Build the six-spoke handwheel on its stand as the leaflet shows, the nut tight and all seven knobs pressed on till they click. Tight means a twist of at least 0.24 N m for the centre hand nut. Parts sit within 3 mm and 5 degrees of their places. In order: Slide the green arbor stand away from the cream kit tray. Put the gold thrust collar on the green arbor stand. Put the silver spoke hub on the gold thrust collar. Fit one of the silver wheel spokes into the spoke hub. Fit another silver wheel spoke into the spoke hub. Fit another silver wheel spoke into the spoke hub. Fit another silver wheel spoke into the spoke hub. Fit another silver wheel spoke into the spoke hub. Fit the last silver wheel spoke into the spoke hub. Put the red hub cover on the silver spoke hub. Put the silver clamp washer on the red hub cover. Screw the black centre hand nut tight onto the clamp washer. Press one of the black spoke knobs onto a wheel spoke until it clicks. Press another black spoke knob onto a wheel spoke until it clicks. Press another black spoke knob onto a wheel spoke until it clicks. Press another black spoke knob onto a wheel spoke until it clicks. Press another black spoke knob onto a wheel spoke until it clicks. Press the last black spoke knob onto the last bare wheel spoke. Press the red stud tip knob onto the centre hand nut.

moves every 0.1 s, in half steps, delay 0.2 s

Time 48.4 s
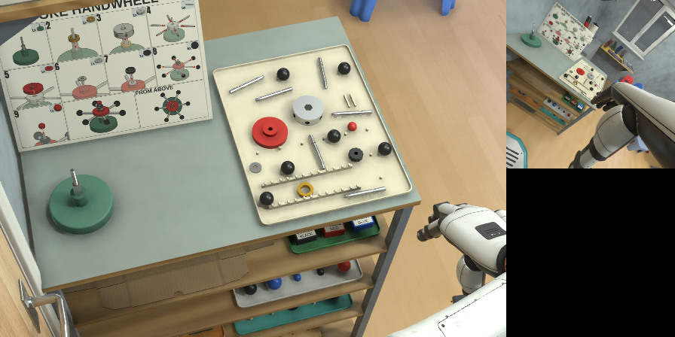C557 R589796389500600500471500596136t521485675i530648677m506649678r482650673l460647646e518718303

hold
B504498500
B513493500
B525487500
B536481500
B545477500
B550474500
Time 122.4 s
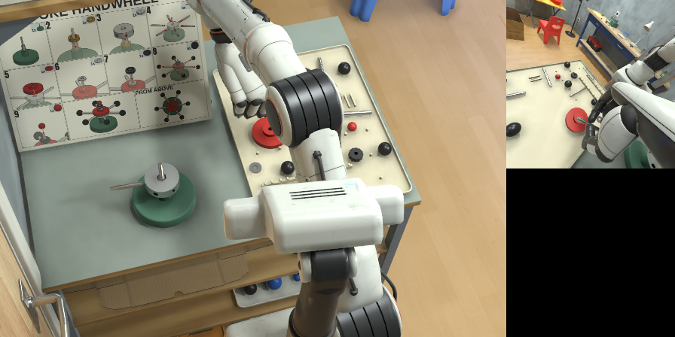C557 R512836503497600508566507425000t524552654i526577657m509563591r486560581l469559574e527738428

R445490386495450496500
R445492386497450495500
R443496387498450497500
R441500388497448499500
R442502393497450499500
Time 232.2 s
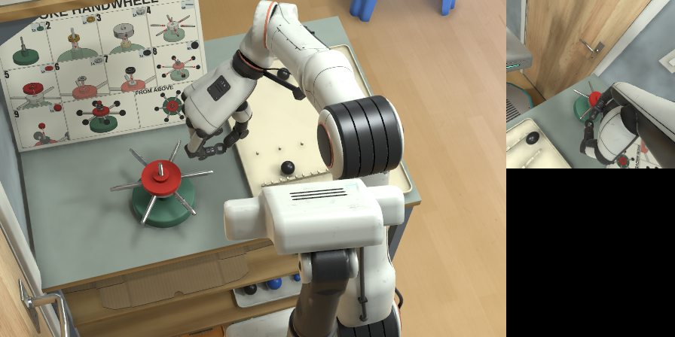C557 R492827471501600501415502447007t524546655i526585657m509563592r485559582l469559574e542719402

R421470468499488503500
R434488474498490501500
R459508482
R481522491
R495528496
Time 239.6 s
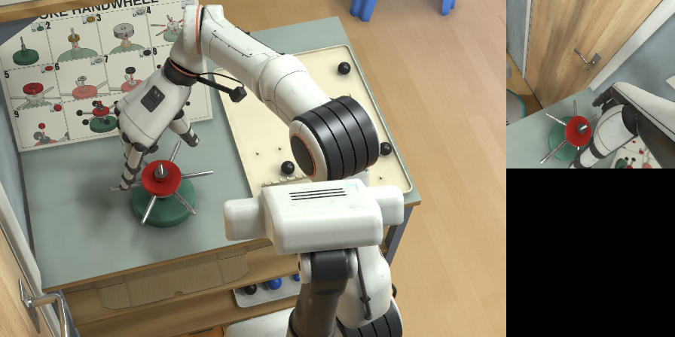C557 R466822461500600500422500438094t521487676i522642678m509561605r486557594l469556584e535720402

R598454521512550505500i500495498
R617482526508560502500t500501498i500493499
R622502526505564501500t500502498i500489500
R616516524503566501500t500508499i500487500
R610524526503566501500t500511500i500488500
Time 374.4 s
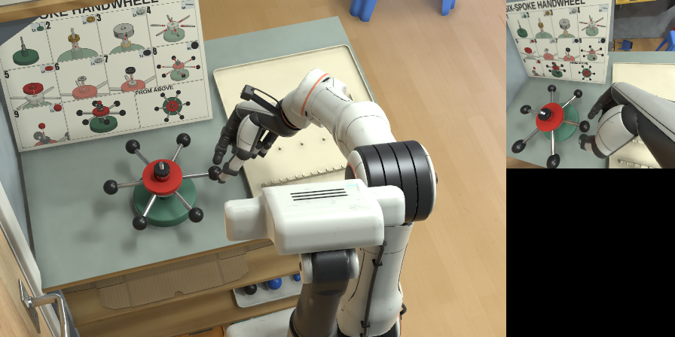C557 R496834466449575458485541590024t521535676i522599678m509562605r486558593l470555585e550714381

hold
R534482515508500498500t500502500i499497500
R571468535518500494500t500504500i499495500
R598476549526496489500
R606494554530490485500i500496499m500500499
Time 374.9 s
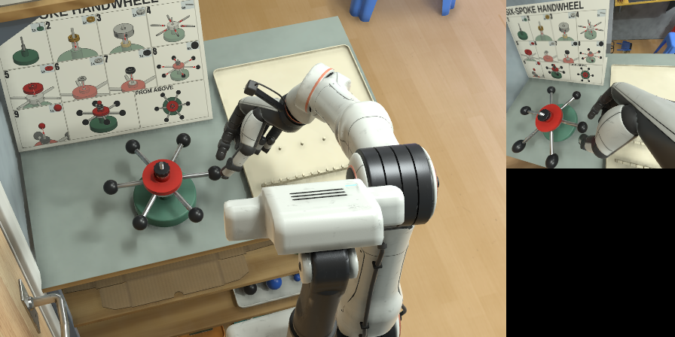C557 R499831468450576459485539591023t521536676i522598678m508561606r486557593l470555585e550714379

R611504555534484480500t500509498i501489497m500500496r500500497l500501497
R609510555534482475500t500499500i500499500m500501500r500500501l500501500
R608514557531480470500t500504499i500495499m500501499r500500499l500500499
R608520562530478468500t500497501i499504501m500500503r500500502l500500502
R605524561527478468500t500502500i500498500m500500501r500500499l501500500
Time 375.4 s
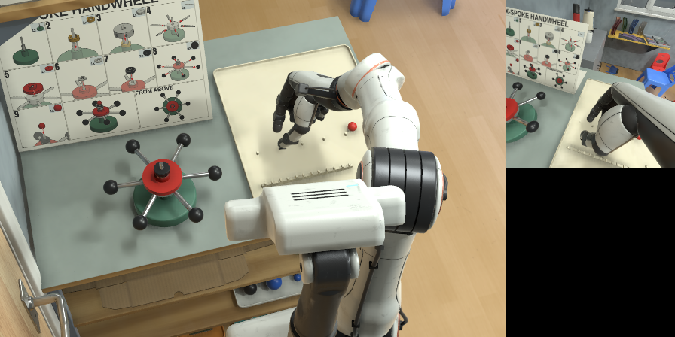C557 R529830484465592480479514597011t522543675i522589677m509561603r486557592l470556583e552714379

R606526558523480468500t500497501i499504501m500500502r500500501l501500501
R595524551517484474500
R578524542513490479500
R555528530508496486500
R533530517505498492500
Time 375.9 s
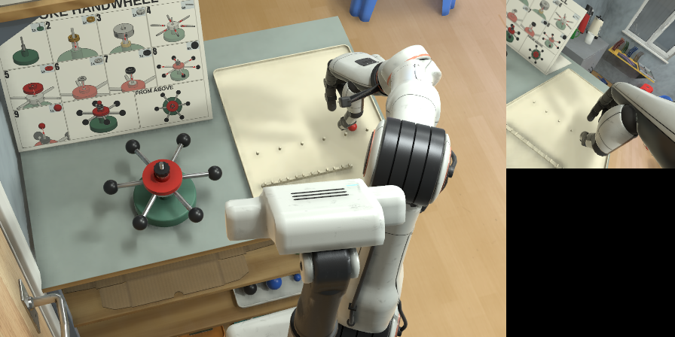C557 R558836502493600497462500592015t521541676i522593678m509562605r486557594l470556584e557716392

R516530507
R503526501501500497500
R499514498
hold
hold
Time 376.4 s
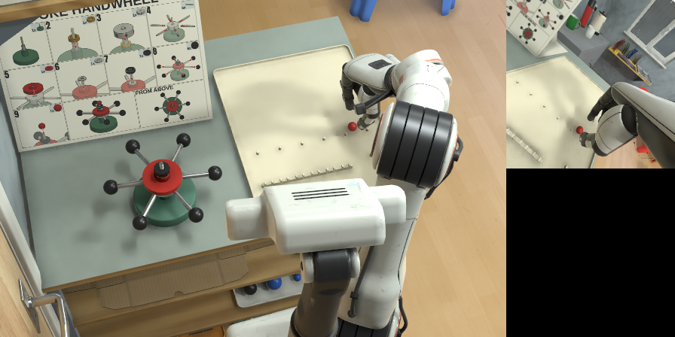C557 R567844507500600500460500591016t521540676i521593678m509562606r486557594l470556585e560718400

hold
R498522497
R498544497
R499542498
R500524500
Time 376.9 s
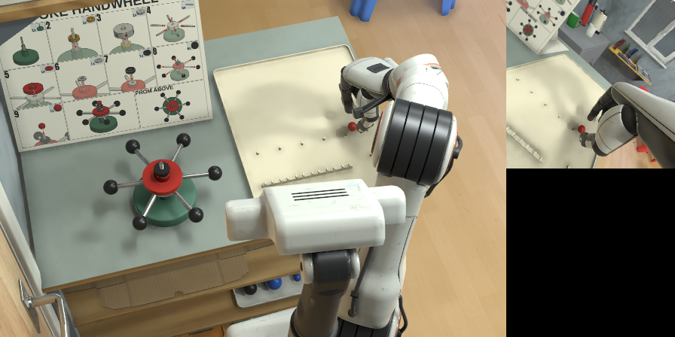C557 R567848506500600500460500592016t521540676i521593678m509562606r486557594l470556585e561719401

R499508498
hold
hold
Rt500503500i500498500
Rt500505500i500496500
Rt500505500i500495500
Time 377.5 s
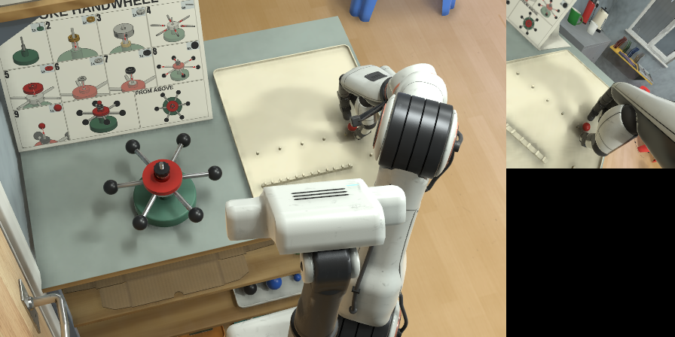C557 R567853507500600500460500592016t521540676i521593678m509562606r486557594l470556585e562720404

Rt500504500i501494500
Rt500504500i501493500
Rt500504500i501493499
Rt500504500i501491499
R501500497t500504500i501492499
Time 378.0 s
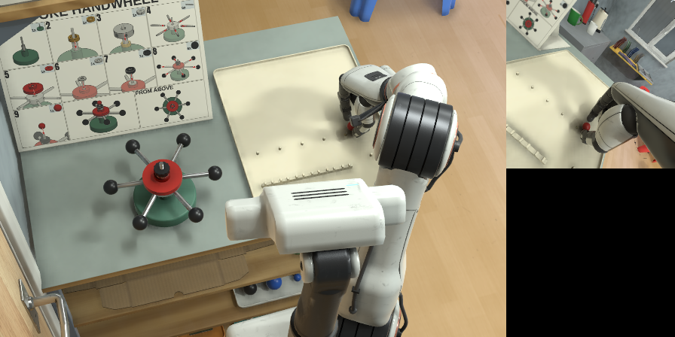C557 R567852507500600501460499592008t522546677i522590679m509562606r486557594l470556585e562720404

R501490497t500501500i500497499
R500478496t500505498i501494498m500500498r500500498l500500498
R500464496t501509497i501492497m500499495r500500496l500500496
R500462496t501511497i501491497r500500496l501500496
R501476497t501511497i501490497m500500495r500500496l501501496
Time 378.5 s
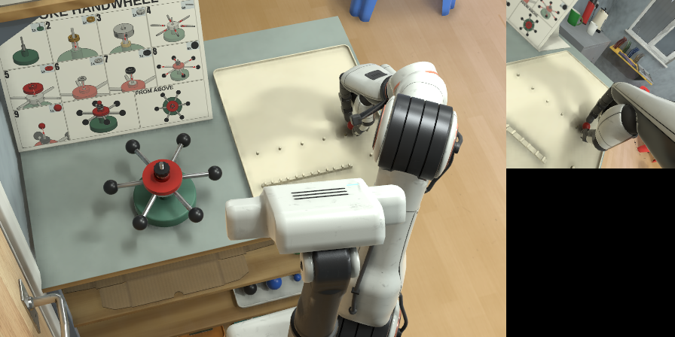C557 R567850507500600500460500592004t522548677i522585678m509562605r486557593l470556584e561720403

Rm500500495r500500496l501501496
Rr500501496
Rm500500496r500501496l500501497
R495496496m500500496r500501496l500501497
R468478484500494500500
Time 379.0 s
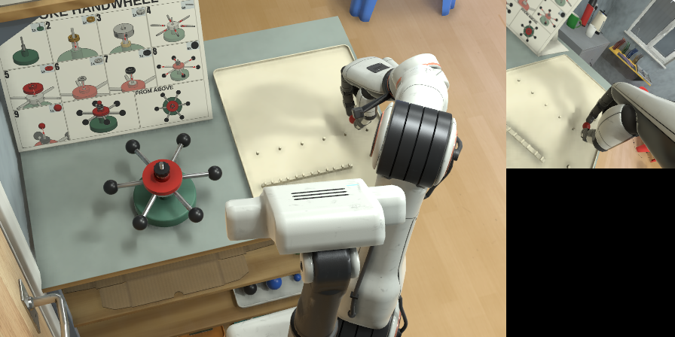C557 R567845506500600500460500592003t522549676i522584678m509562597r486557586l470557578e560718400

R437460472503486501500m500500496r499501497l500501497
R414452460503478501500
R398452453501472502500m500501497r499502498l500501498
R390452451501468502500
R389454454501466502500m500502498r500502499
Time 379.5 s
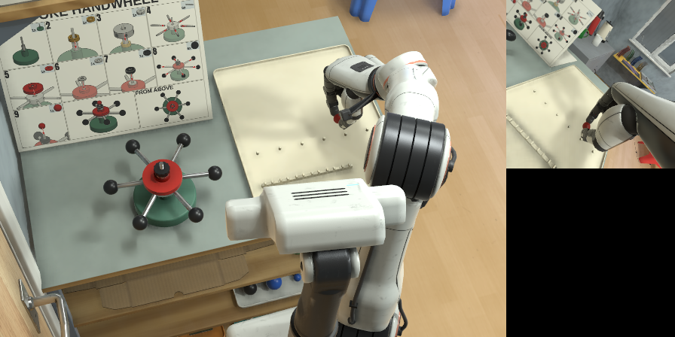C557 R555838501500600502451498587003t522549676i522584678m509562592r486558581l469559573e556716391

R394456453499464503500
R395460452498462504500
R393460452498462504500
R391460453499460503500
R393462452498458501500
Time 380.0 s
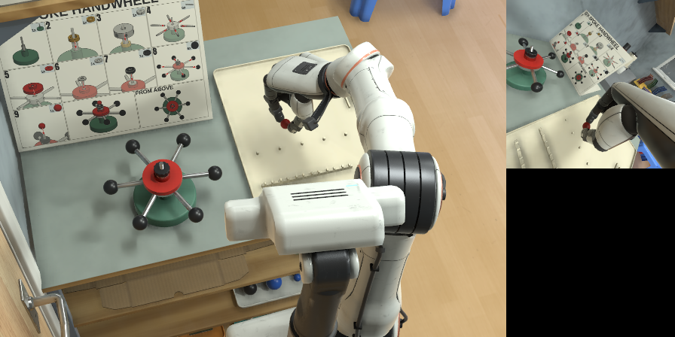C557 R526826488500600503426497567004t522549676i522584678m509564589r486560580l469559572e551713377

R393464449497458502500
R392468447497458502500
R392470447497460502500
R393474449497460502500
R398478453497462502500
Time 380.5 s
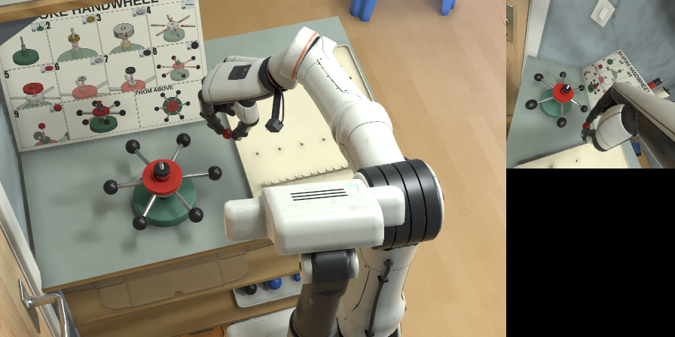C557 R496817474500600503406499534004t522549676i522584678m509564589r486560580l469559572e551713374

R414488460497470502500
R428496468497478502500
R453508479497488502500
R475518489
R492524495
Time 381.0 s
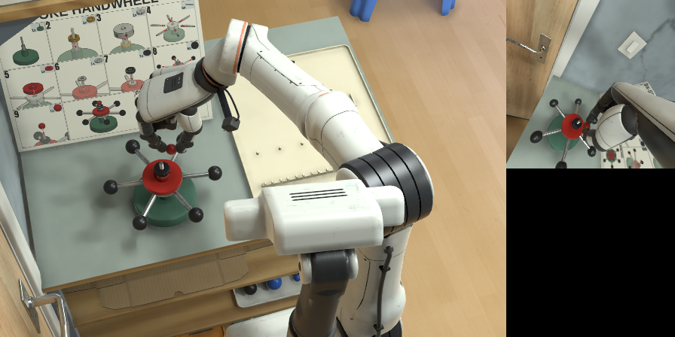C557 R470812462501600501400501504004t522549676i522584678m509564589r486560580l469559572e547714379

R501524497
R503514498
hold
hold
R502504499
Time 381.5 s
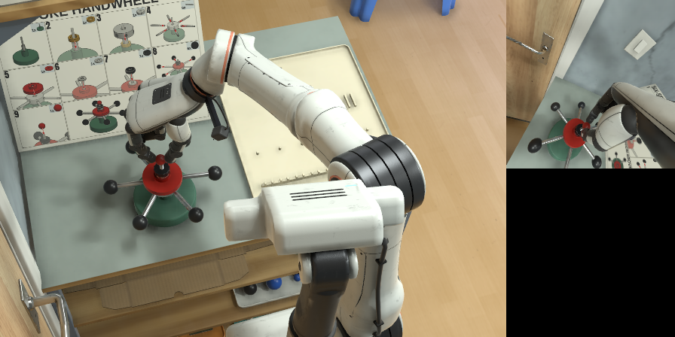C557 R467818461500600500400500502004t522549676i522584678m509564589r486560580l469559572e546714382

R502508499
R500510500
R501508502
hold
R502500499501500502500
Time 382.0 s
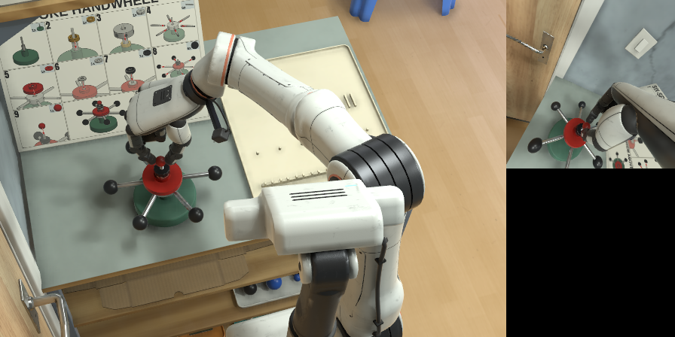C557 R467819461500600500400500502004t522549676i522584678m509564589r486560580l469559572e545714382

hold
hold
R502502499t502513496i502490497
R502506499t502516495i502487496
R502508499
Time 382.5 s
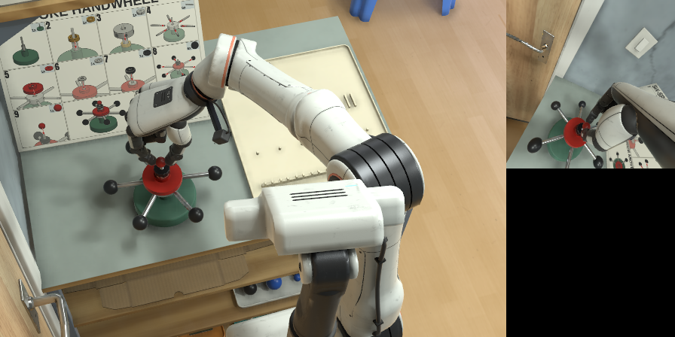C557 R467820461500600500400500502004t522549677i522584678m509564589r486560580l469559572e545714382

R500508500
R500508500
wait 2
R500502500t501512497i501490497r499501499
R500496500t501510498i501493498
R500490500t501508498i501495499
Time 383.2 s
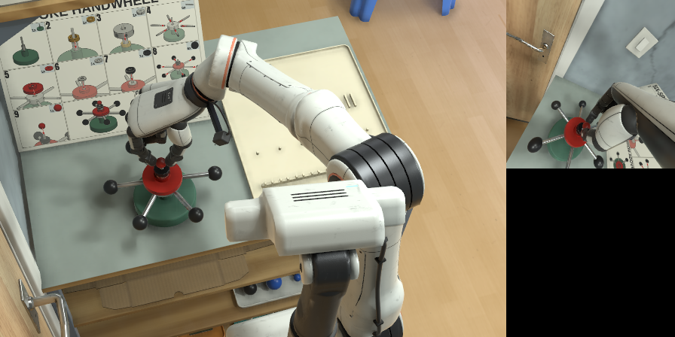C557 R467821461499600500400499502004t522549676i522583678m509564589r486560580l469559572e545714383

R500488500t501507498i500496499
R500490500t501506498i500496499m500499501r500500501l501500501
R499494498i500498499m500499503r500499502l501499502
Rt501504499m500499504r500499503l501499503
Rt501503499m500499504r500499503l501499503
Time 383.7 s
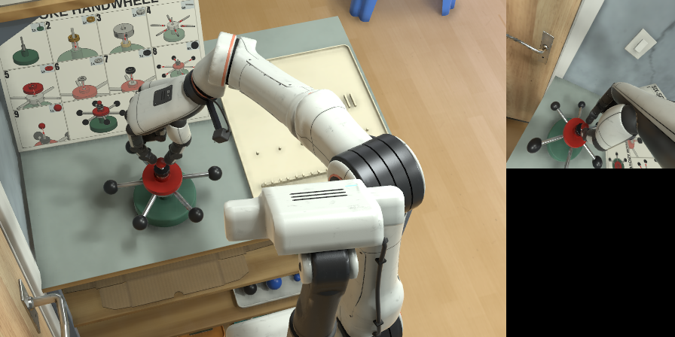C557 R467819461500600500400499502002t522550676i522582678m509564589r485561580l469559572e546714382

Rt499502500
Rt499497500i499504500m500500503r500499503l501499502
R502498499t499488500i499513501m500498505l501498506
Rt500483500i499519501m499500510r501496506l500499505
Rt500485500i499515500m499500508r501497506l500499503
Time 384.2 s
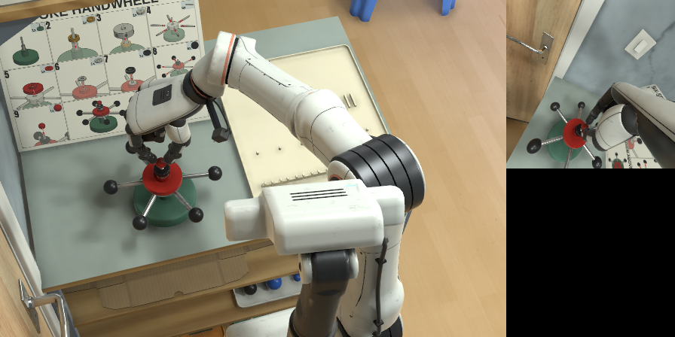C557 R467819461500600500400500502002t522549676i523582677m510562595r486559584l470558576e546714382

Rm499502505r500498504l500500502
Rm500500502r500500502l500500502
Rr499501502l501500503
hold
Rr500501502
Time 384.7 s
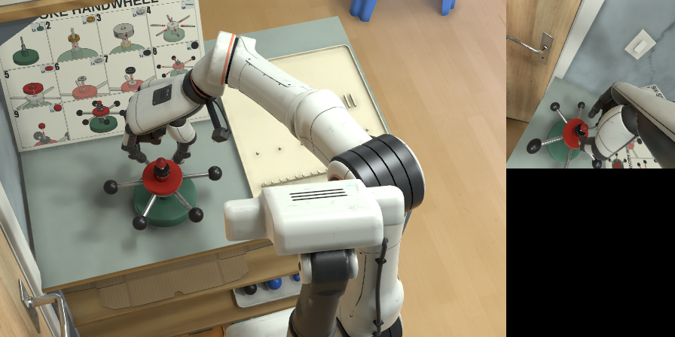C557 R467818461499600500400499502029t521531676i522601678m509562605r486555591l469556582e546714382

R504492500r500501501
R510466497
R519436489
R541422476500498500500
R562422464
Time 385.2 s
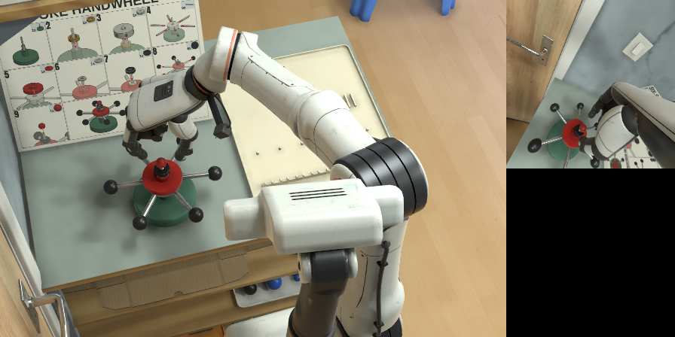C557 R468814461499600500400499502030t521531676i521602678m509562606r486557594l470556584e547714380

R569430459
R566438462
R557452467
R544466476
R525482488
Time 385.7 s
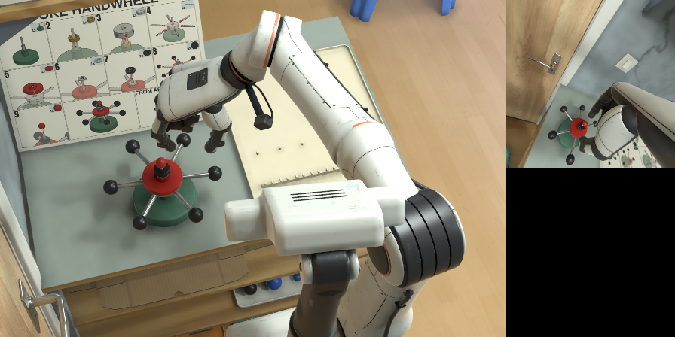C557 R484795451498600502400498502030t521531676i521602678m509562605r486557594l470556584e555714362

hold
R502502499498502497500
hold
hold
R500498500
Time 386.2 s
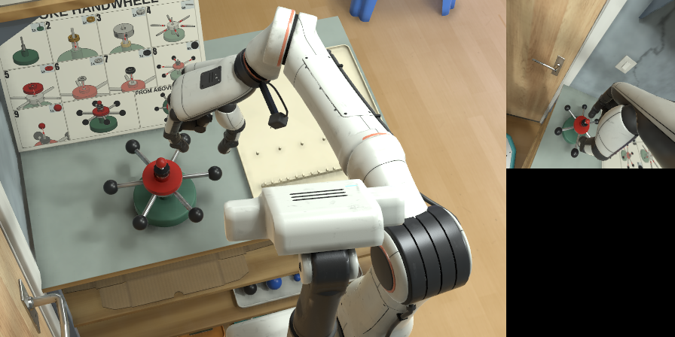C557 R488791449500600501400500503030t521531676i521602678m509562605r486557594l470556584e557715357

hold
hold
hold
hold
hold
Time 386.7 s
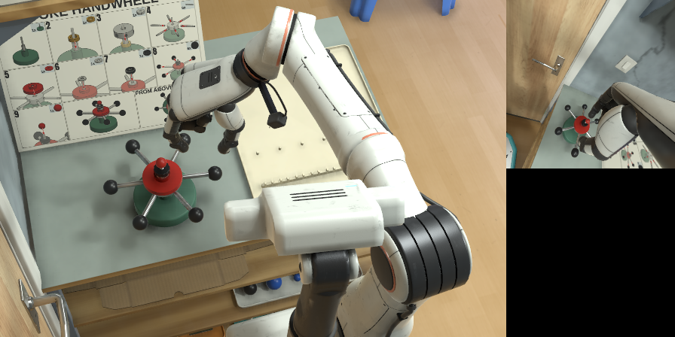C557 R488791449500600501400500502030t521531676i521602678m509562605r486557594l470556584e557715357

hold
hold
hold
hold
hold
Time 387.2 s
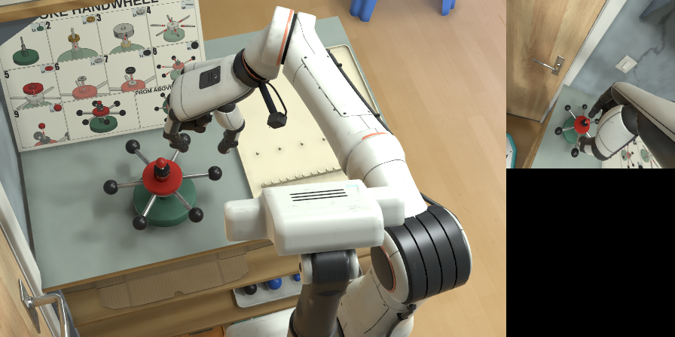C557 R488791449500600501400500502030t521531676i521602678m509562605r486557594l470556584e557715357

done
